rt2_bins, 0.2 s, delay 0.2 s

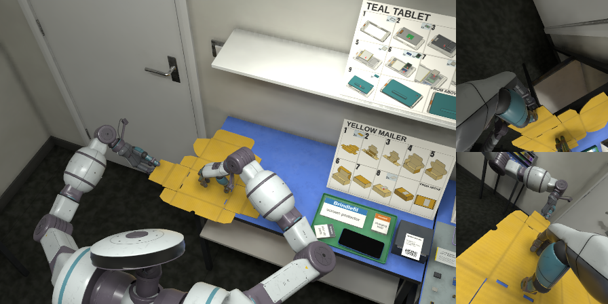R 717 28 823, 5 0 -100, 8 100 1, 70, tips 22 12 153, 30 103 154, 6 103 154. L 753 318 804, -7 -99 -10, -1 -10 99, 1, tips 21 -47 153, 30 -67 156, 5 -68 154. Base. Camera -277 -493 2487, 56 25 -79, 34 -94 -6

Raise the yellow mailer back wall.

0 127 128 128 127 118 127 105 127 129 128 128 128 128 128 128 128 133 128 128 128 128 128 238 128 133 128 128 124 128 128 125 128 128 128 128
